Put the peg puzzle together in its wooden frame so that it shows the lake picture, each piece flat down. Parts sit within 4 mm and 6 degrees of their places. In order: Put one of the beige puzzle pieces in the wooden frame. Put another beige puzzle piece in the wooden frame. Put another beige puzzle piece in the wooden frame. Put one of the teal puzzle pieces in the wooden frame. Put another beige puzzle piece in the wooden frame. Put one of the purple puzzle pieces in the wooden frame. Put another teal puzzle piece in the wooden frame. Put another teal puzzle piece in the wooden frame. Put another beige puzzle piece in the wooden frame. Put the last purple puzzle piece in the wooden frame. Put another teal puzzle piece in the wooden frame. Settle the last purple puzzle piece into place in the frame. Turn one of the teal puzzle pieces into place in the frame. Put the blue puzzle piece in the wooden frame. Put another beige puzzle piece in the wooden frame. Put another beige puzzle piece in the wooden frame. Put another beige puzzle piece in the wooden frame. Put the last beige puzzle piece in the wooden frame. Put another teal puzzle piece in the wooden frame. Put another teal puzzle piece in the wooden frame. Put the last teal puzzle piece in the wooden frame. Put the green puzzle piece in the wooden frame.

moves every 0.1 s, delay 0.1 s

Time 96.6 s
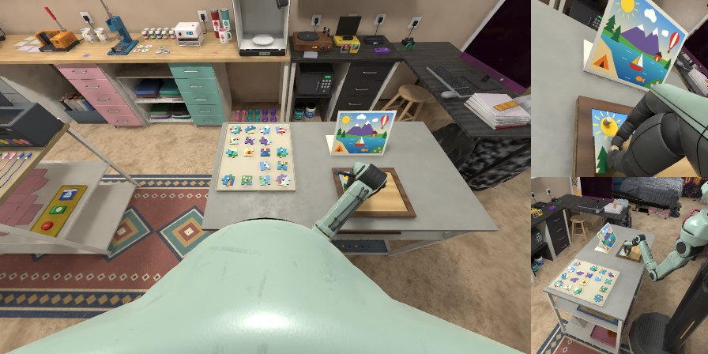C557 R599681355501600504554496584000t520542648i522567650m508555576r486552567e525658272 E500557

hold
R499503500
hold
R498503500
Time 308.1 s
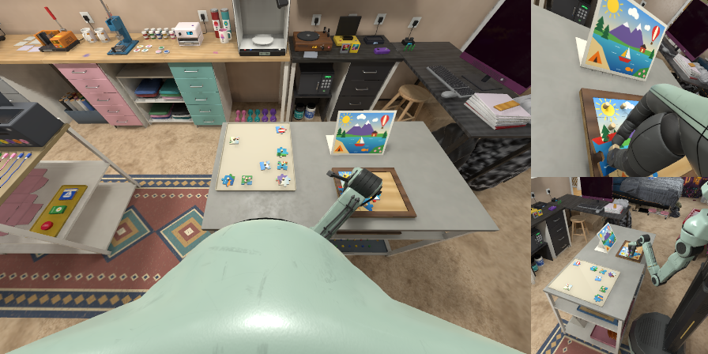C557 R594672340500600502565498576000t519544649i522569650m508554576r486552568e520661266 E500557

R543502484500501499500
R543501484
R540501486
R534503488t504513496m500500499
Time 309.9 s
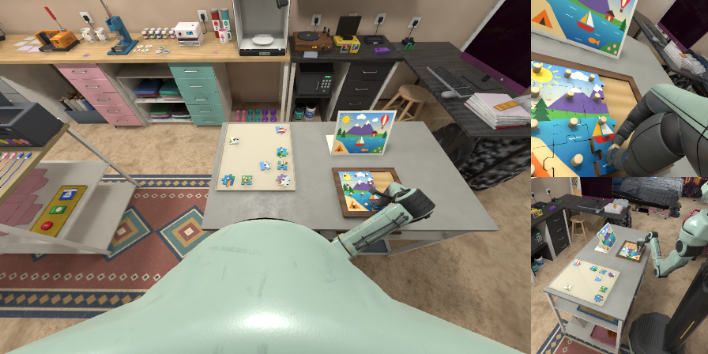C557 R625679329501600502566498575000t520544649i522569650m509554576r486552568e535656266 E500557

R498500501
hold
hold
R499500500
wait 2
R499501500
R499502499501501500500
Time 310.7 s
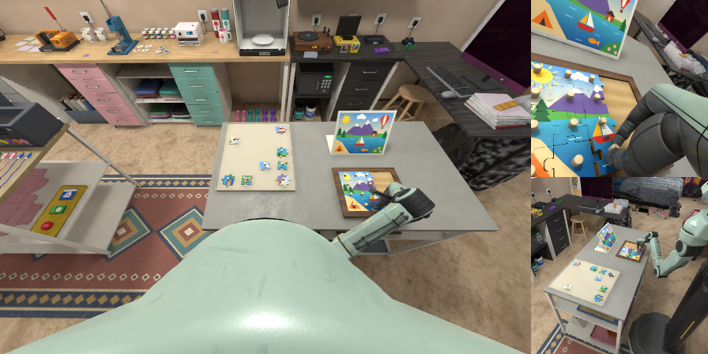C557 R625679329501600502566498575000t520544649i522569650m509554576r486552568e535656266 E500557

R499502499501502500500
R499502499501502500500
R499502499501502499500
R499502499501502499500
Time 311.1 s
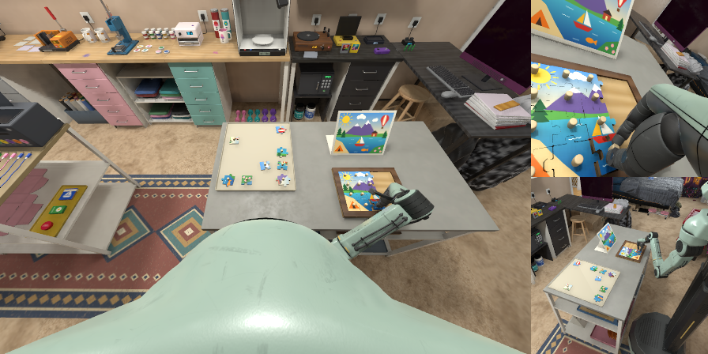C557 R625680328501600504568496573000t520544649i522569650m509554576r486552568e534657265 E500557

R498502499501501500500
R499502500501501500500
hold
R499501500
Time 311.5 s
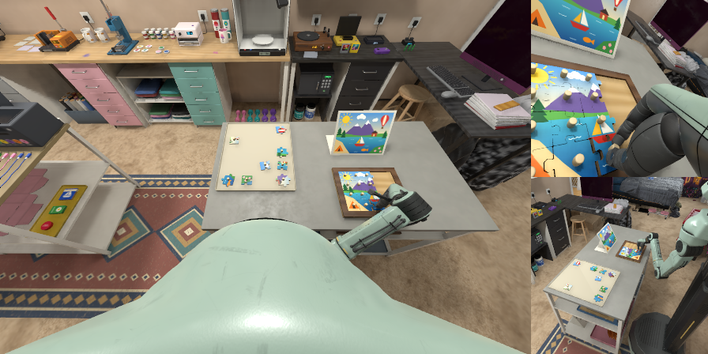C557 R625680328502600505569495572000t520544649i522569650m509554576r486552568e533657264 E500557

hold
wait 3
R499500500500501500500
hold
R498502501
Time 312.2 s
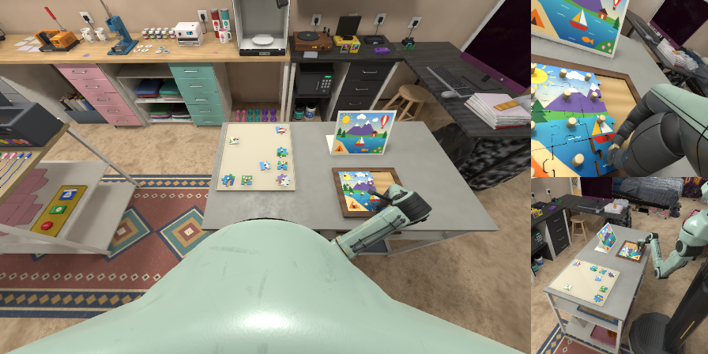C557 R625680328502600505570495571000t520544649i522569650m509554576r486552568e533657264 E500557

hold
R498502500
R499502500
R499503500
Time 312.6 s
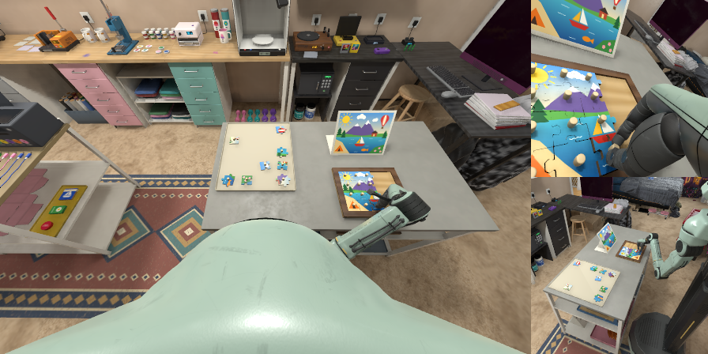C557 R625681328502600505570495571000t520544649i522569650m509554576r486552568e533657264 E500557

R499503500
hold
R499502500
R499502500
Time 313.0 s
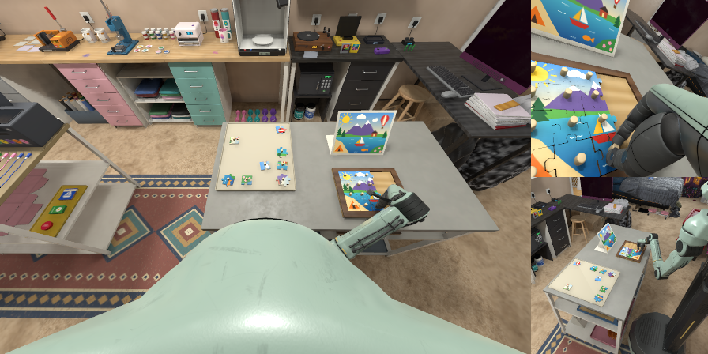C557 R625682328502600505570495571000t520544649i522569650m509554576r486552568e532657264 E500557

R499502500
hold
R499502500
hold
Rt502513496
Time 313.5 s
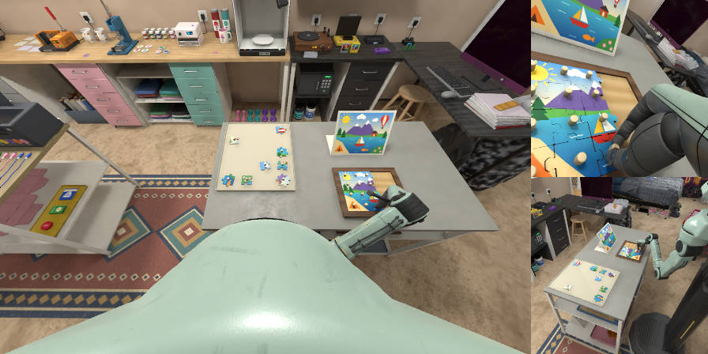C557 R625682328502600505570495571000t520544649i522569650m509554576r486552568e532658264 E500557

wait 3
R498501501
R497501501
hold
hold
R498501500
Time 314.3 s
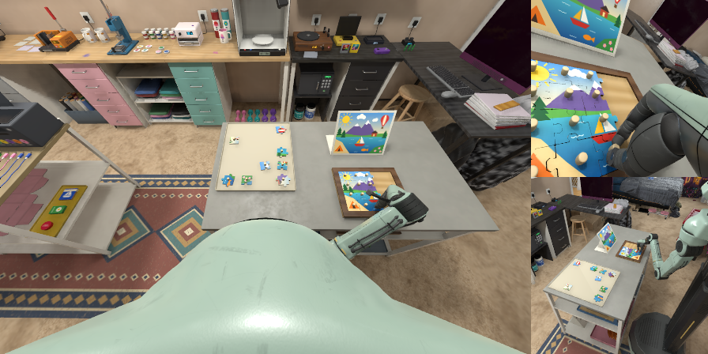C557 R624682328502600505570495571000t520544649i522569650m509554576r486552568e532658264 E500557

R498502500
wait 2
Rt501506498i501494498
Rt500499500i500499500
Ri500501500
R498502500t500499500
Rt500499500i500501500
Rt500498500
Rt500493500i499504499m500500501r500500501
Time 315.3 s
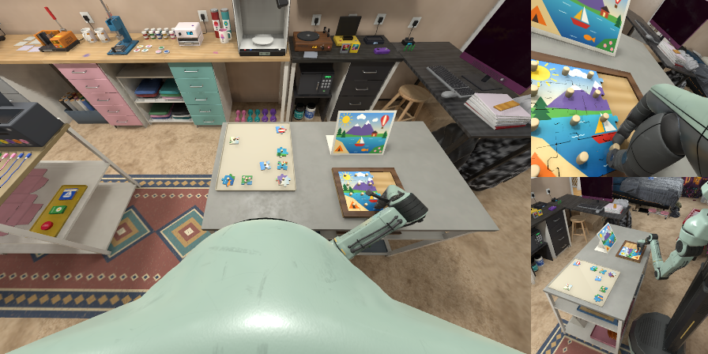C557 R624682328502600505570495571001t520543648i522572651m509554576r486552568e532658264 E500557

Rt500488500i499509499m500500502r500498505
Rt500487500i499509499m500499509r500499506
Rt500488500i499505500m500499506r500499506
Rt500491501i500500501m499499509r500499506
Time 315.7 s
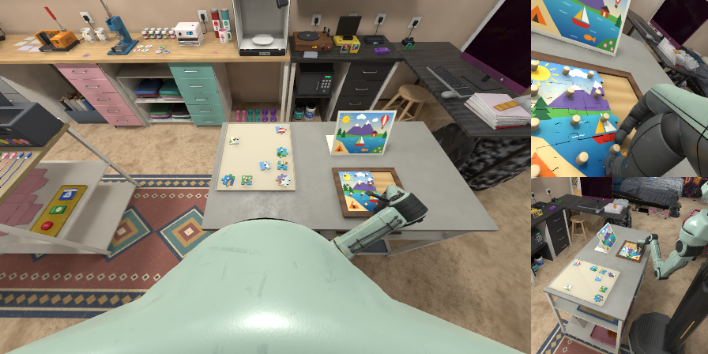C557 R624682328501600505570495571015t520532648i520580649m509553582r486551574e532658264 E500557

Rm499500506r500498505
Rt500497501m500500506r500498504
hold
Rt500499501
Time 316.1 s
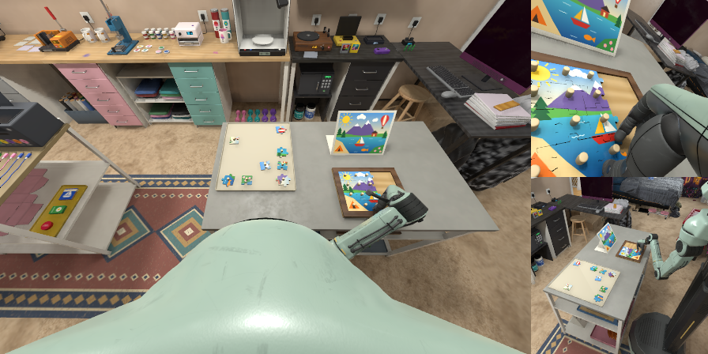C557 R624682328501600505570495571017t520529649i521579650m508552589r486548579e532658264 E500557

Rt499500501
Rt499501501
hold
R499502501t499501500
Rt499502500
R500500500
R499498500t500503500
R499495501
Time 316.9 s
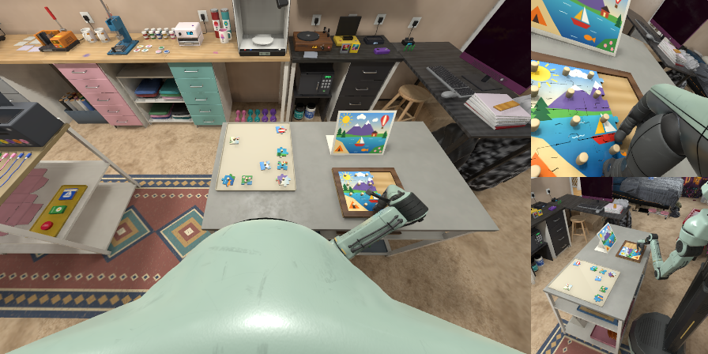C557 R624682328501600505570495571015t519532649i521579650m508552590r486548579e532658264 E500557

R499492501
R499489500
R499486500
R499485501500499500500
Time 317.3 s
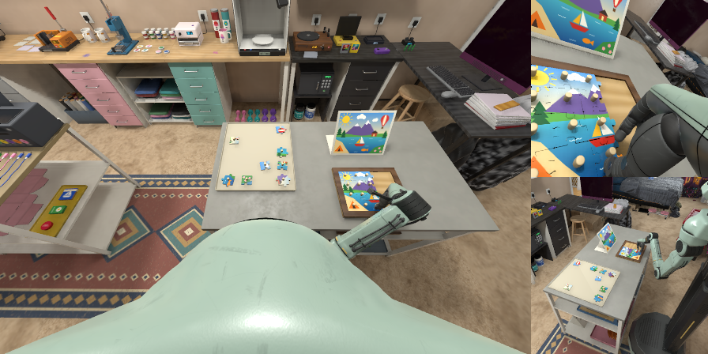C557 R624678328502600505570495571014t519533649i521579650m508552590r486548579e534657265 E500557

R498487501500496500500
R492491501500492500500
R483496502500488500500
R472499504500485500500
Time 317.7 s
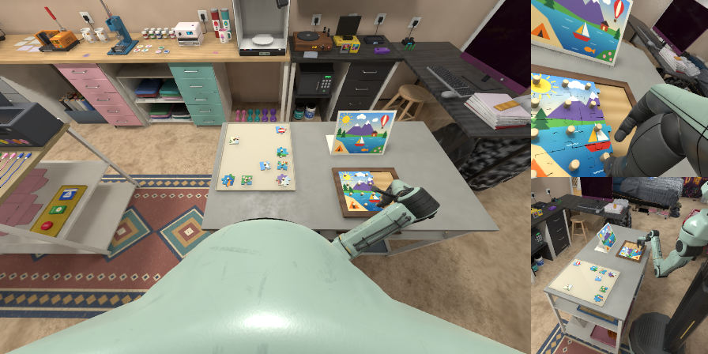C557 R622673329501600506563495577014t519533649i521579650m508552590r486548579e535656265 E500557

R462499507500484500500
R455499508499484500500
R453500509499485500500
R453500510500486501500
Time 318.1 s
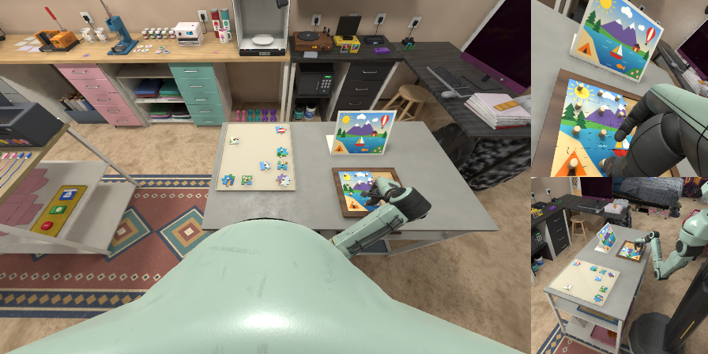C557 R605672332501600505543495590014t519533649i521579650m508552590r486548579e527659263 E500557

R452500510500487501500
R452500511499488501500
R451500511499488501500
R451501511500487501500
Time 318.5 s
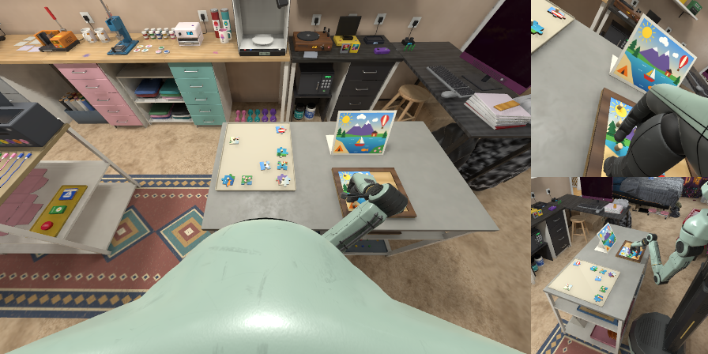C557 R585671337500600505525496597014t519533649i521579650m508552590r486548579e519662262 E500557

R451501512500487501500
R452501513499487501500
R453501514499486500500
R453502516500485501500
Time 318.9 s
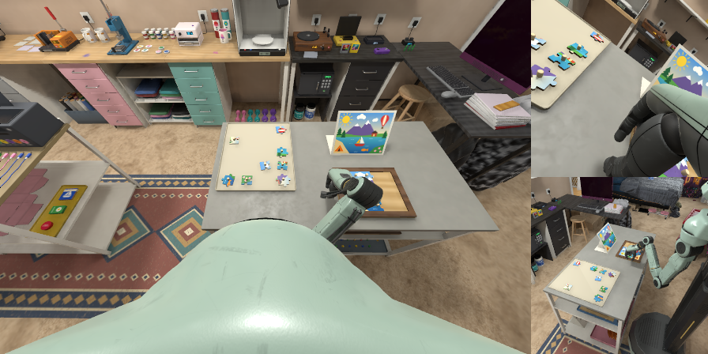C557 R564671343499600504506496600014t519533649i521579650m508552590r486548579e513663261 E500557

R454502519500485501500
R456501522500485500500
R458501525500486500500
R459502528500487501500
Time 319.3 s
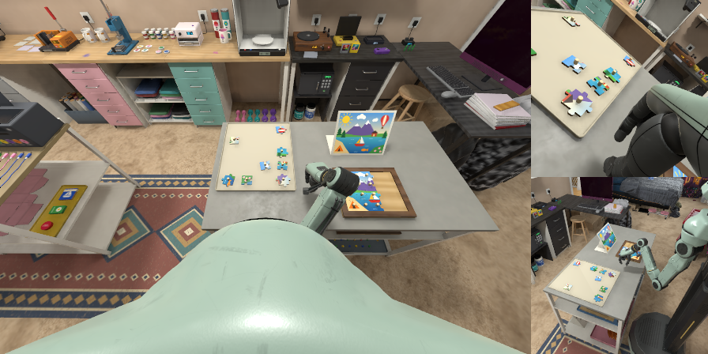C557 R544671351499600503483497598014t519533649i521579650m508552590r486548579e510663265 E500557

R460502529500488501500
R461503530500488501500
R461503532501488500500
R462503532501488500500
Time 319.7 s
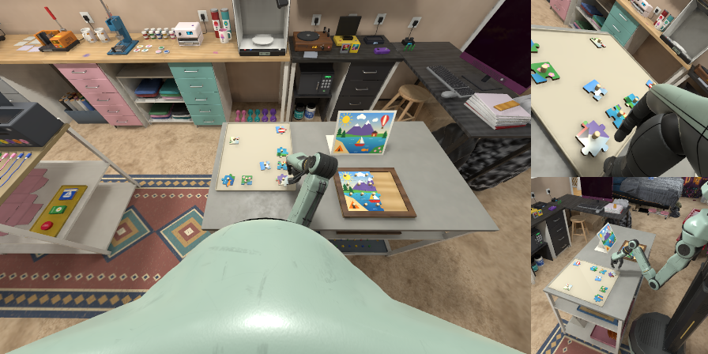C557 R526672364499600502465498594014t519533649i521579650m508552590r486548579e508661273 E500557

R462503532500487501500
R463504532500487501500
R465504533501486500500
R468505531501485500500
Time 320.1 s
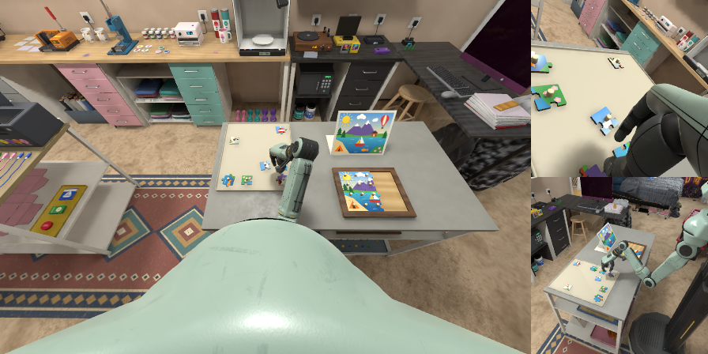C557 R510673378498600501447498585014t519533649i521579650m508552590r486548579e506658284 E500557

R472506527500485500500
R479506521500486500500
R487506514501488501500
R494507507501491501500
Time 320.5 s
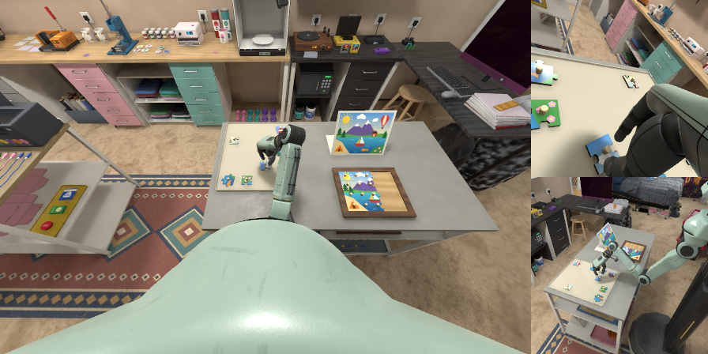C557 R499675388499600500429499571014t519533649i521579650m508552590r486548579e506653293 E500557

R497510502501495500500
R499512501501498500500
R499513500500499500500
R499511500
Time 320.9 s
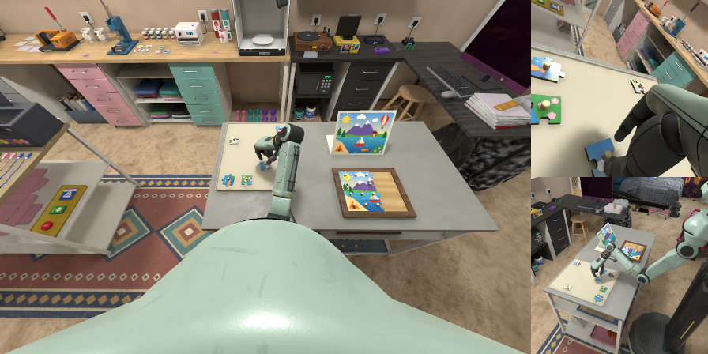C557 R498680390498600501424498565014t519533649i521579650m508552590r486548579e506653293 E500557

R499509500
R499508500
R499507500
R499505500
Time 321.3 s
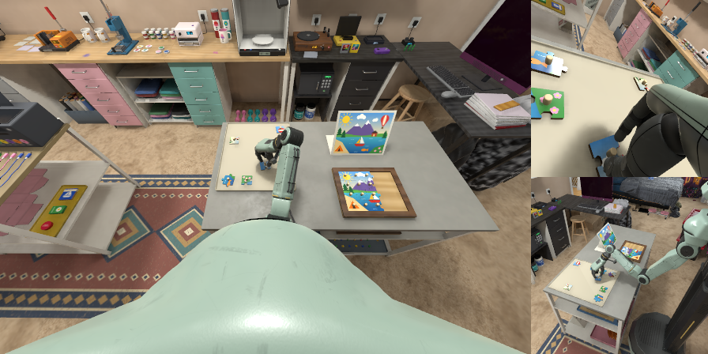C557 R497683390498600501424498565014t519533649i521579650m508552590r486548579e505654292 E500557

hold
hold
hold
R500502501t500505500i500495500
Rt500507500i500494500
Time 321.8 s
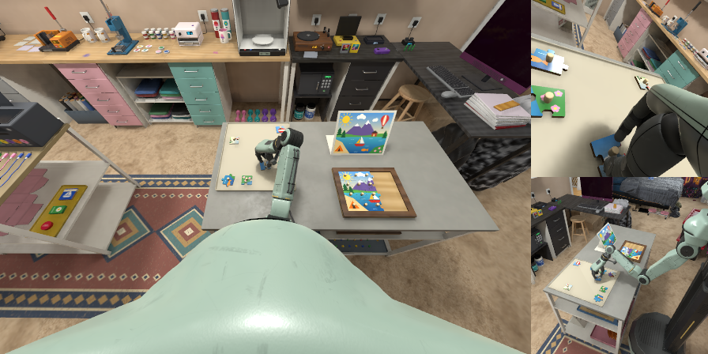C557 R498684390498600501424498565012t519534649i521578651m508552590r486548579e506654292 E500557

R500502501i500493500
Rt500507500i501493500
Rt500506500i501493500
Rt500506499i501493499
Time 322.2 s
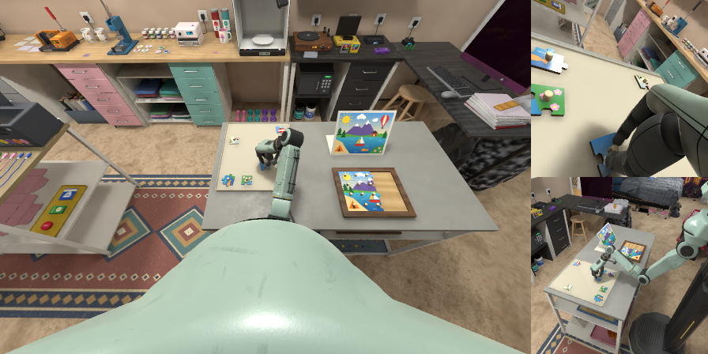C557 R498684390498600501424498565000t519542650i521570651m508552590r486548579e506654292 E500557

Ri500496499
R499501500t501508497i501492497m500500498r500500499
R499498500t501513495i502488495m500499496r500500496
R499494500t501514495i502486495
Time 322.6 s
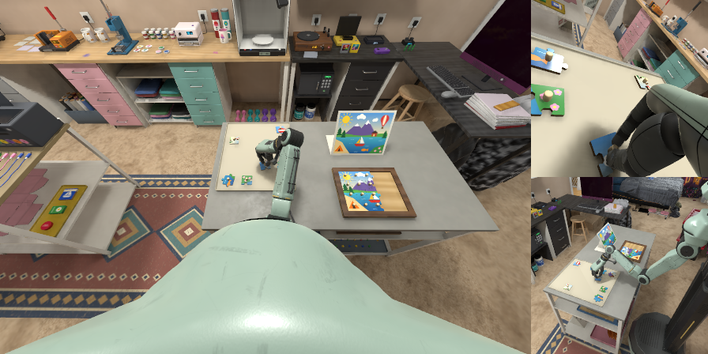C557 R498683390498600501424498565000t519543649i522569650m508552588r486548578e506654292 E500557

R499489500m500500496r500500496
R499487500500501500500t502513496m500500496r500500497
R501487500500505500500m500500496r500500497
R504487498500509500500m500500496r500501497
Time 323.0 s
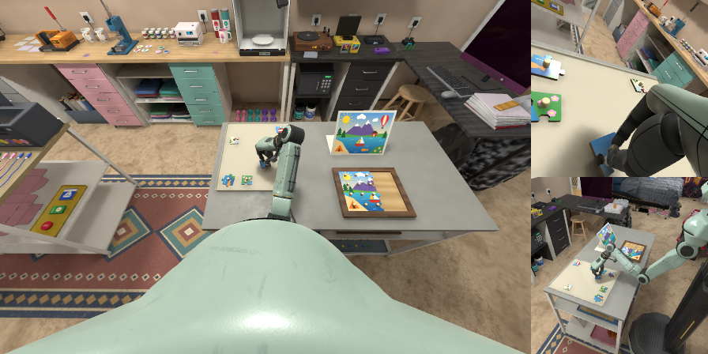C557 R498678390498600501426498568000t519544648i522568650m508552583r486548573e506653293 E500557

R515489493499513500500
R527492489499516500500m500500496r500501497
R537494485500517500500
R543495484500516500500m500501497r500501497
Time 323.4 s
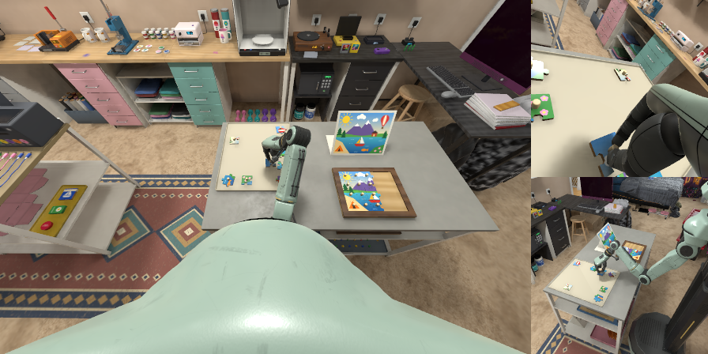C557 R510673385498600502444498583000t519544648i522568650m509552578r486550570e508655288 E500557

R545496484500515499500
R545497485500514499500
R545499485499514499500m500501499r500502499
R546500486499514499500
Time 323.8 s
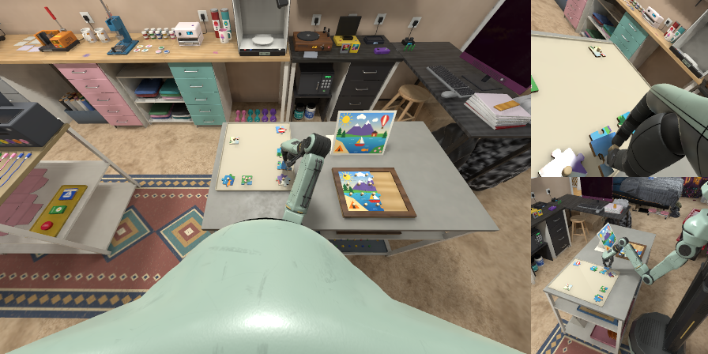C557 R531671378498600502464498593000t519544648i522568650m509553576r486551568e513657283 E500557

R547500487499513499500
R547500488500514500500
R547500492500515500500
R548500494499516499500
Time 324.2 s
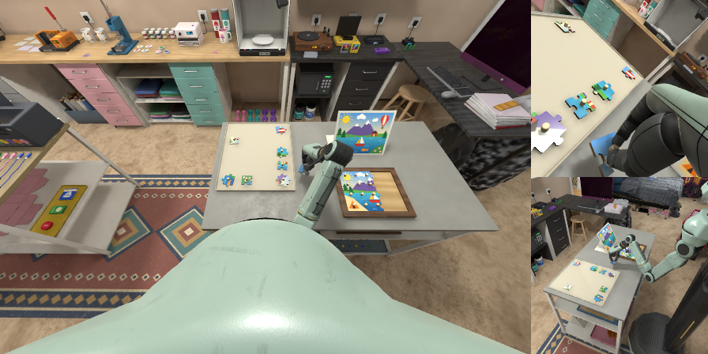C557 R553671373498600502485498599000t519544648i522568650m509554576r486552567e519657280 E500557

R548500496499516499500
R547502497500516499500
R547502498500515499500
R547501498500514499500
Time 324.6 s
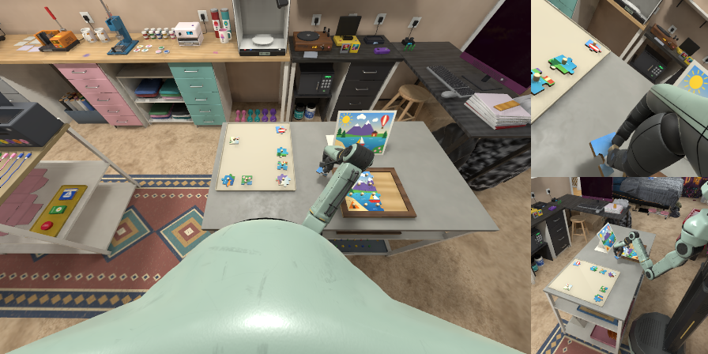C557 R575671370498600502509498600000t519544648i522568650m509554576r486552567e526654281 E500557

R548501498500513498500
R548501498500513499500
R548501499500514499500
R548501499500514499500
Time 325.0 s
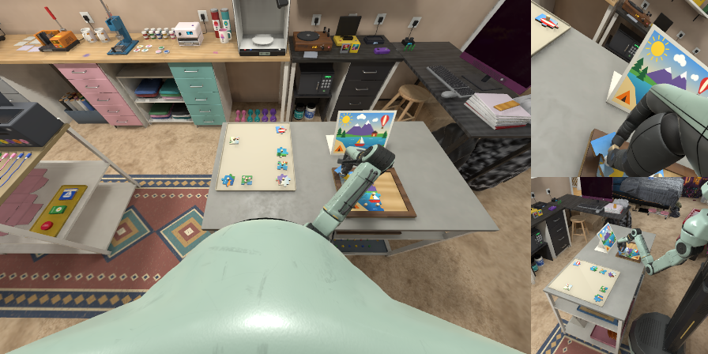C557 R597671369499600502529499596000t519544648i522568650m509554576r486552567e535650283 E500557

R548502499500514499500
R547502500500514498500
R547502500500515498500
R547502499500517499500
